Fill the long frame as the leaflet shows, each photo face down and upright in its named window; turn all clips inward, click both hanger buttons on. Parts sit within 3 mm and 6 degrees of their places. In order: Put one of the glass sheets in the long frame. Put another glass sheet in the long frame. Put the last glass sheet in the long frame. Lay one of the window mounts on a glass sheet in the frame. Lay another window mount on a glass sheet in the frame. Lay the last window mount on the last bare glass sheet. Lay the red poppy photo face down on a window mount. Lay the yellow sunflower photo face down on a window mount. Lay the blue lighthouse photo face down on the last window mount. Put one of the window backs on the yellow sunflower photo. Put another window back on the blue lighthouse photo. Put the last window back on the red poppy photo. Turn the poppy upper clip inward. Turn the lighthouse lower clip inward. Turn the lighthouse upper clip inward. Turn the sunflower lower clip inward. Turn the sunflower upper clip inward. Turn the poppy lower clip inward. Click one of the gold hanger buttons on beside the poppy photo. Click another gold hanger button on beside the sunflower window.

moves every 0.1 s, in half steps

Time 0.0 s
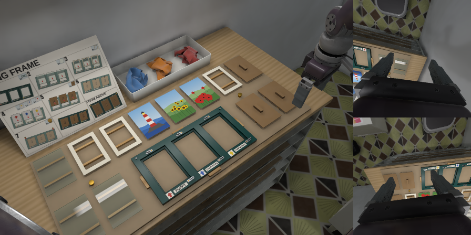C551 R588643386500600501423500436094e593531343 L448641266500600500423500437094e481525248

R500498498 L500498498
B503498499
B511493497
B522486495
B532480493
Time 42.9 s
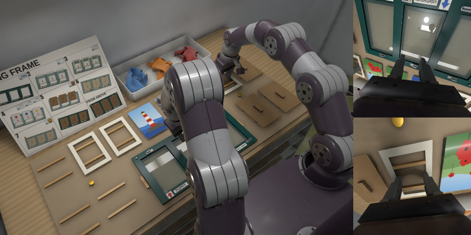C551 R543708472492599512419500442055e570616410 L502696390520596518421527445038e505586337

R503498494 L395502486496498511500
R503494494 L395502486498498512500
R501488496 L397504486498500512503
R499468496 L397504488498500512500
R500454486 L395504486496498511500
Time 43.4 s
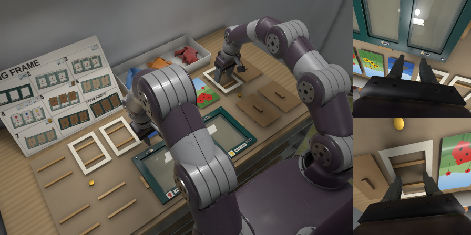C551 R543703471492599512419500442055e571613409 L473697387511598516419518444041e493590336

R497464459 L395502486496498511500
R494482430500500502500 L397502486498500512500
R491492409 L397504486498500512500
R492496397498500502500 L397504488498498512500
R493498391497500504500 L395504488498498512500
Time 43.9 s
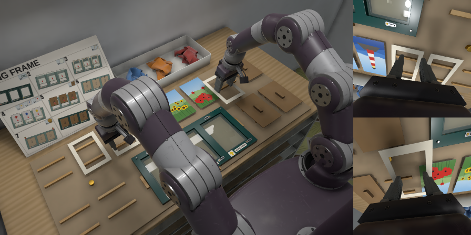C551 R541700449490599512419499442055e571599397 L444698384502599514419509442041e480596335

R491498389 L395506488498500512500
R491498389497502504500 L398506488498500512500
R491500391 L402504489498498512500
R491500391498500502500 L424504491498498510500
R493500391500500502500 L450502495499500508500
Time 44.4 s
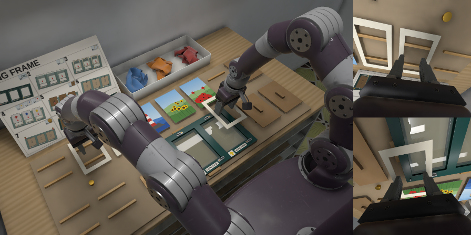C551 R539700419488598513418497443055e571589380 L419699381494599511419502442041e468606335

R494500397499500504500 L474500498
R494500408
R497510437
R498518467
R500514488 L502498500
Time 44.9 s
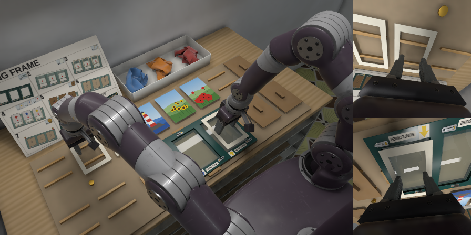C551 R537703402486598512418496443055e570586370 L417700381492599511419500442041e467608335

R501504496498500502500
hold
hold
hold
hold
L502498500
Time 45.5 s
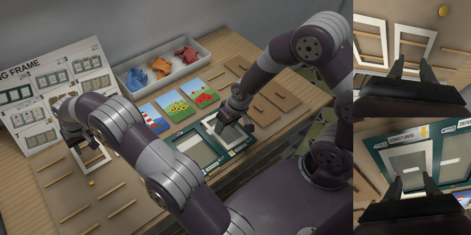C551 R537703402486598511418495443055e570586371 L417700381492599511419500442041e467608335

L504498501
hold
hold
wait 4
R498508502
R495516503
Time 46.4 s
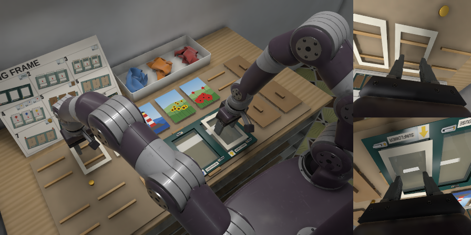C551 R537703402486598511418495443055e570587371 L417700381492599511419500442041e467608335

R498516502
R500510498
R505504497
R511500498
R511500498500500498500
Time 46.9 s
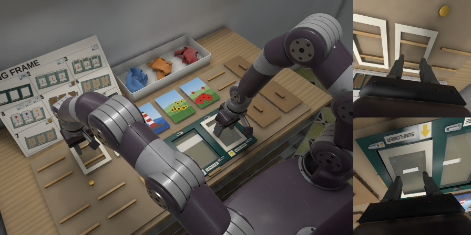C551 R537706402486598511418495443055e569588373 L417700381492599511419500442041e467608335

R506502499499500496500
R504504499499500492500
R504506499500500490500e480502509 Le500504502
R502504500
R500502500500500498500
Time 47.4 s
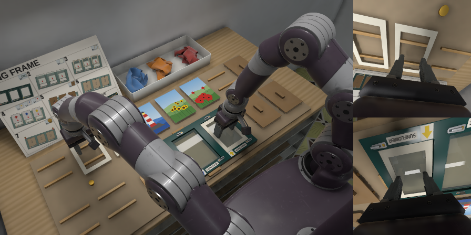C551 R537707402492599511418500442055e565589374 L417700381492599511419500442041e467608335

hold
hold
hold
R500500500500500500490
R502500500500500500490
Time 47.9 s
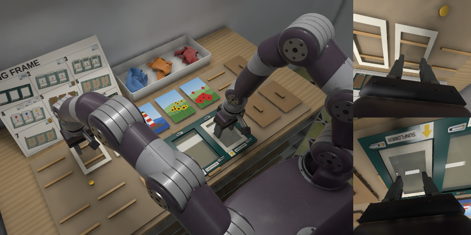C551 R537708402492599511418500442051e565589374 L417700381492599511419500442041e467608335

R502498498500500500490
R502498498500500500497
R502494500
R502488500
R502474498
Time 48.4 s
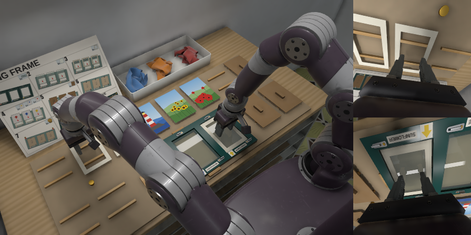C551 R537706402492599511418500442042e566588373 L417700381492599511419500442041e467608335

R500454498
R500456498
R502478498
hold
hold
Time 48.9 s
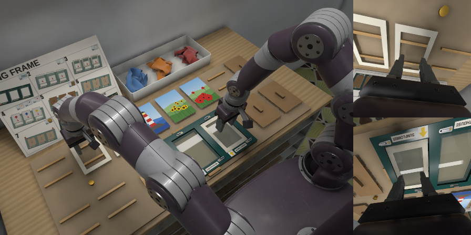C551 R537699402492599511418500442042e570584370 L417700381492599511419500442041e467608335

hold
R495498515502500500507 L502516500
R488494534502500498525 L502532502502498502500
R475492561503500496500 L499534504
R467490582505500497518 L502526500500500500505
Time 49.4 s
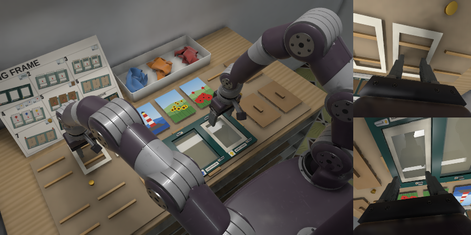C551 R533698412494599512418502442081e567586373 L417706381492599511419500441041e466611336

R464492589507500497500 L502514498
R464494589507500497500 L502504498500500500520
R464496591507500497500
R463498593506498499500 L505498497
R464502591506498499500 L505494497
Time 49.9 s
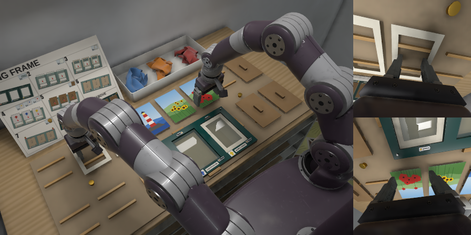C551 R522697437497599516419507442086e560595386 L417707381492599511419500441055e466612336

R464504587507500497500 L502486498
R474504569507500497500 L505470497
R484502544 L513456496
R492498521 L541462489
L568478483502500498500
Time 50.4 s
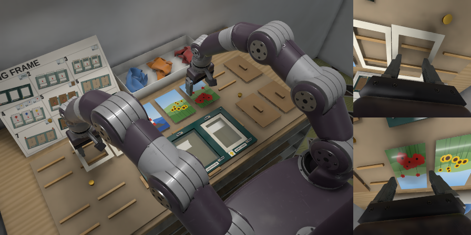C551 R516698451499598519419510442086e555605394 L423700380492599512419500441055e469605334

L589490479
L602498475
R502500500502500500500 L606500476502500498500
L608498476502502498500
L608498474503502496500
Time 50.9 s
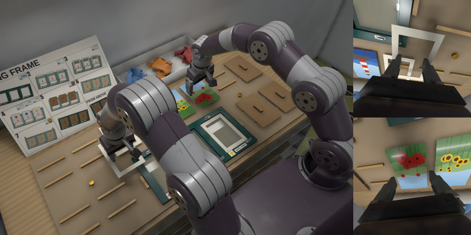C551 R516698451498598520419510442086e555605394 L451699374492599515419502442055e484591331

L606498474
L606500474
L608500474502502498500
L602500475503502496500
L589500477
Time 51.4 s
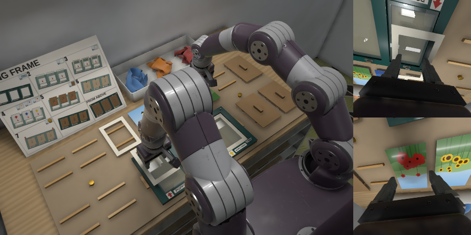C551 R517698451498598520419510442086e555605394 L479700367493598517418504442055e498583327

L560510484500500498500
R500498498 L532518491
L513512496
L504502499
hold
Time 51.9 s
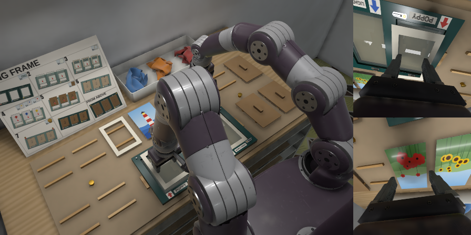C551 R516698451498598520419510442086e555605394 L485702366494598517418504442055e502583328

hold
hold
hold
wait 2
L502500498
L503510496502502498500
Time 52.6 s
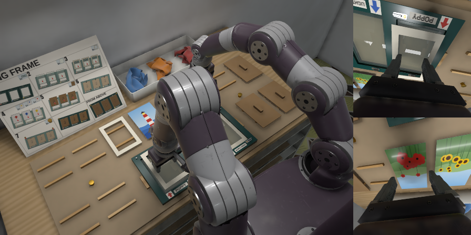C551 R516698451498598520419510442086e555605394 L485703366494598517418505443055e502584328

L501520492
L499518494
L501512496
L501506494
L499500492
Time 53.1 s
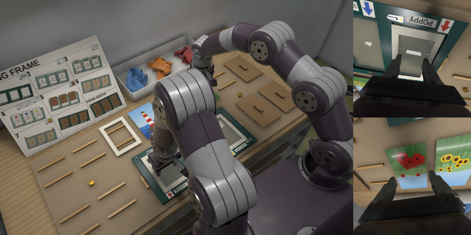C551 R516698451498598520419510442086e555605394 L485707364495598518418506443055e500586329

L499500492500500502500
L501502494498500502500
L501504494493500503500
L501504496491500503500
L502504500493500503500
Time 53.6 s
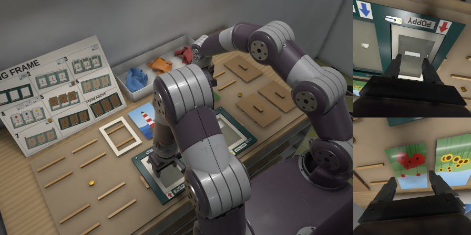C551 R516699451498598520419510442086e555605394 L485708364493599513418502443055e500586332

L502502500
L502502502
hold
hold
L502502500500502500490
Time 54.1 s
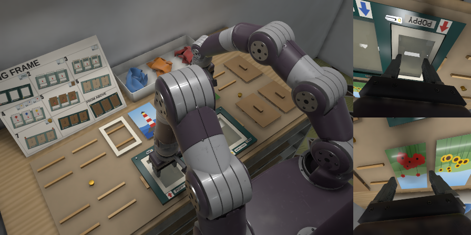C551 R516698451498598520419510442086e555605394 L485708364492599512418500443053e500587332

L502502498500502500490
hold
hold
L500500498
L500494498
L502484498502500500497
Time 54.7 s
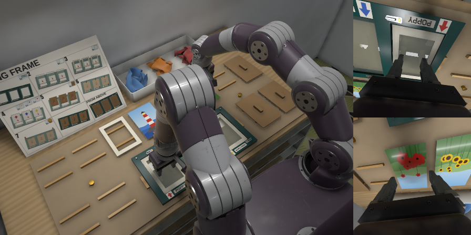C551 R516699451498598520419510442086e555605394 L485707364492599512418500443041e501586332

L502464498
L500450498500500500500
L500466498
hold
hold
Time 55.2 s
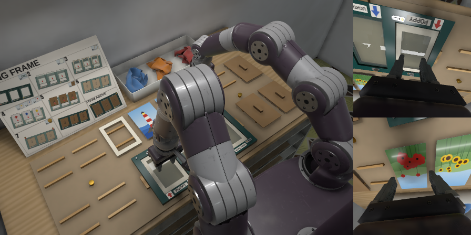C551 R516698451498598520419510442086e555605394 L485700364492599512418500443041e503581327

hold
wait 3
L500498498
hold
hold
L486496510
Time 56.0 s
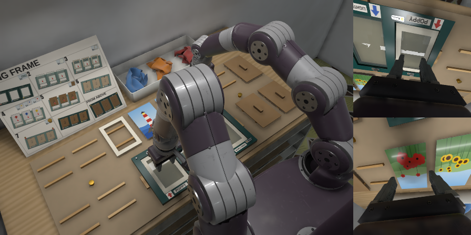C551 R516698451498598520419510442086e555605394 L485700364492599512418500443041e503581327

L470494523
L448492542498498500500
L432492555
L422494562498498500500
L420496563
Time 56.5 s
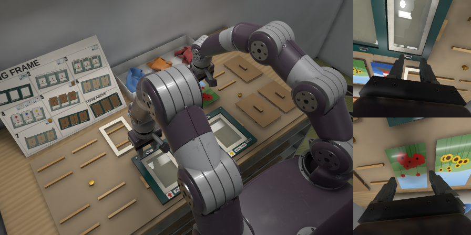C551 R516698451498598520419510442086e555605394 L467698378493599510418500442041e495587333

L422498564500500500500
L422500564498500500500
L420504563
L425508560500498500500
L441506547
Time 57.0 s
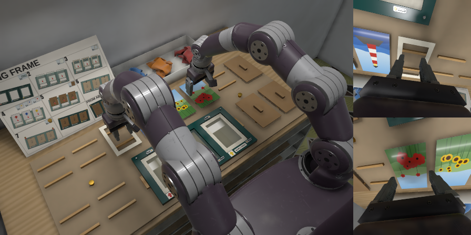C551 R516698451498598520419510442086e555605394 L446699395495600508419501442041e483601343

L462504532
L483502515
L495498503
hold
hold
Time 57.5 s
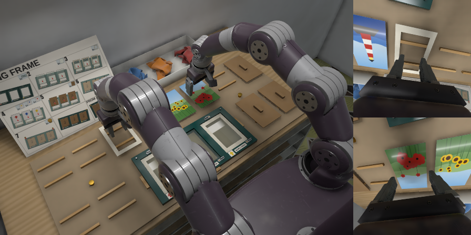C551 R516698451498598520419510442086e555605394 L442700398494599509419500442041e480606345

L502518502500500502500
L501534504
L502536502
L502526500500502500505
L502514498
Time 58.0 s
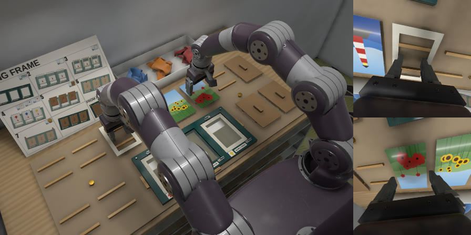C551 R516698451498598520419510442086e555605394 L442708399494600508418500442046e479611347

L502504498502500502516
hold
L503498496500500500500
L503496496
L503488496
